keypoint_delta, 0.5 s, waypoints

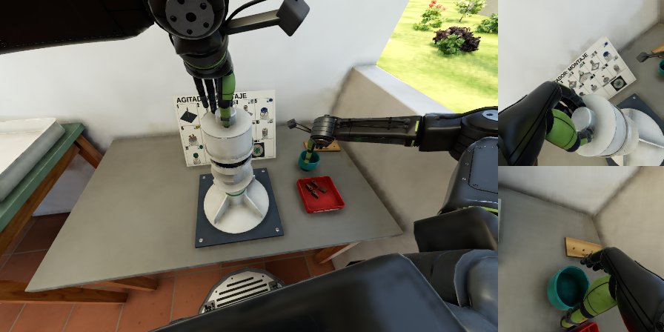R 260 499 490, 0 100 0, 51 0 86, 96, tips 15 -10 124, 21 101 126, 4 104 125, -12 104 122, -28 103 103. L -48 198 310, 0 100 1, 8 1 -100, 35, tips 15 -22 124, 21 -72 126, 4 -72 126, -12 -66 122, -28 -68 109. Camera 582, 0 77 64, 100 0 0

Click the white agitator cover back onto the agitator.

R501501500500499500500499500t500500500i500502500m500500500l500500500 L500521500499501515502501485t503468489i499521494m501511497r500499500l500500500
